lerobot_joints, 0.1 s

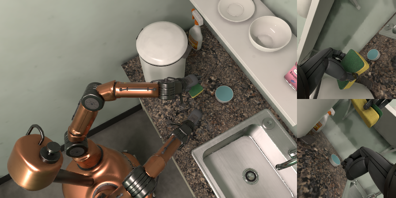R joints -23 39 -10 99 -3 -18 -10, 633 18 154, 45 21 -87, 81 31 49, 0, tips 18 37 68, 14 41 105, 5 36 62, -9 34 56. L joints -8 34 22 69 -69 52 47, 649 99 306, 24 10 -97, -97 -7 -24, 49, tips 13 -6 105, 17 -69 106, 3 -68 105, -11 -65 102. Torso joints 110. Camera 327 -276 1354, 10 37 -92, 88 -47 -10
{"right_j1.pos": -23.5, "right_j2.pos": 38.7, "right_j3.pos": -10.0, "right_j4.pos": 99.1, "right_j5.pos": -3.2, "right_j6.pos": -17.6, "right_j7.pos": -9.9, "right_grip.pos": 0, "right_thumb_x.pos": 18.1, "right_thumb_y.pos": 37.4, "right_thumb_z.pos": 68.0, "right_index_x.pos": 14.4, "right_index_y.pos": 40.7, "right_index_z.pos": 104.7, "right_middle_x.pos": 4.9, "right_middle_y.pos": 36.3, "right_middle_z.pos": 62.3, "right_ring_x.pos": -8.7, "right_ring_y.pos": 33.6, "right_ring_z.pos": 55.7, "left_j1.pos": -8.0, "left_j2.pos": 34.2, "left_j3.pos": 21.7, "left_j4.pos": 68.6, "left_j5.pos": -68.7, "left_j6.pos": 52.5, "left_j7.pos": 47.4, "left_grip.pos": 61, "left_thumb_x.pos": 13.4, "left_thumb_y.pos": -6.2, "left_thumb_z.pos": 104.6, "left_index_x.pos": 17.4, "left_index_y.pos": -68.8, "left_index_z.pos": 105.6, "left_middle_x.pos": 3.3, "left_middle_y.pos": -67.7, "left_middle_z.pos": 105.1, "left_ring_x.pos": -10.9, "left_ring_y.pos": -64.8, "left_ring_z.pos": 102.1, "t1.pos": 109.8}

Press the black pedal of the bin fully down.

{"right_j1.pos": -26.4, "right_j2.pos": 45.1, "right_j3.pos": -9.9, "right_j4.pos": 92.7, "right_j5.pos": -1.3, "right_j6.pos": -16.7, "right_j7.pos": -10.1, "right_grip.pos": 0, "right_thumb_x.pos": 18.0, "right_thumb_y.pos": 37.4, "right_thumb_z.pos": 67.9, "right_index_x.pos": 14.2, "right_index_y.pos": 41.0, "right_index_z.pos": 104.9, "right_middle_x.pos": 4.8, "right_middle_y.pos": 36.4, "right_middle_z.pos": 63.0, "right_ring_x.pos": -8.8, "right_ring_y.pos": 33.3, "right_ring_z.pos": 56.0, "left_j1.pos": -9.6, "left_j2.pos": 31.2, "left_j3.pos": 20.7, "left_j4.pos": 65.7, "left_j5.pos": -69.2, "left_j6.pos": 55.6, "left_j7.pos": 46.1, "left_grip.pos": 42, "left_thumb_x.pos": 12.2, "left_thumb_y.pos": -12.4, "left_thumb_z.pos": 104.6, "left_index_x.pos": 17.4, "left_index_y.pos": -66.7, "left_index_z.pos": 105.6, "left_middle_x.pos": 3.4, "left_middle_y.pos": -66.1, "left_middle_z.pos": 104.4, "left_ring_x.pos": -10.7, "left_ring_y.pos": -63.0, "left_ring_z.pos": 102.6, "t1.pos": 109.8}
